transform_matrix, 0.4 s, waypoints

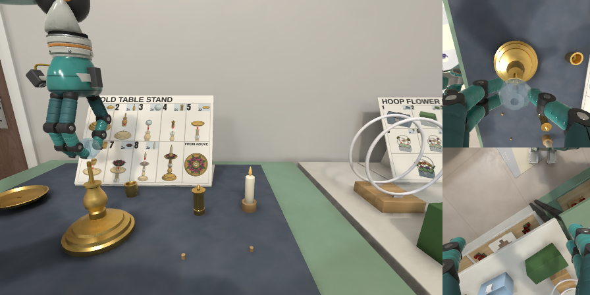R 424 -302 313, 0 0 -100, 0 100 0, 126, tips 0 -75 146, 12 74 147, -12 74 147. L 374 445 193, 0 0 -100, 92 39 0, 29, tips 0 23 144, 12 -23 146, -12 -24 146. Base. Camera 188 49 289, 82 50 -26, 52 -85 0
right matrix: -1.000 0.001 0.002 0.424 0.001 1.000 0.002 -0.302 -0.002 0.002 -1.000 0.313; gripper: 0.126; thumb: 0.000 -0.075 0.146; index: 0.012 0.074 0.147; middle: -0.012 0.074 0.147
left matrix: -0.392 0.920 -0.001 0.374 0.920 0.392 0.001 0.445 0.001 -0.001 -1.000 0.193; gripper: 0.029; thumb: 0.000 0.023 0.144; index: 0.012 -0.023 0.146; middle: -0.012 -0.024 0.146
base: 0.000 0.000 0.000

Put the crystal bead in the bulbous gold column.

right matrix: -1.000 0.002 0.000 0.424 0.002 1.000 0.001 -0.303 0.000 0.001 -1.000 0.313
left matrix: -0.392 0.920 0.000 0.373 0.920 0.392 0.001 0.447 0.001 0.000 -1.000 0.183; gripper: 0.015; thumb: 0.000 0.002 0.137; index: 0.012 -0.006 0.140; middle: -0.012 -0.007 0.141
